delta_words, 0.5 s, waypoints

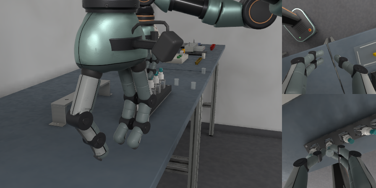R 10 198 888, 0 100 1, 62 0 78, 9, tips 0 -15 145, 12 11 146, -12 13 146. L -31 152 325, 0 100 0, -64 0 -77, 26, tips 0 22 146, 12 -21 146, -12 -21 147. Base. Camera 1164, 0 28 96, 100 0 0

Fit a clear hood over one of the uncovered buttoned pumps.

R down 13 tipaway 0 close 9t500514494i500489496m500490496 L right 0 open 1t500501500i500500500m500499500 B500500500
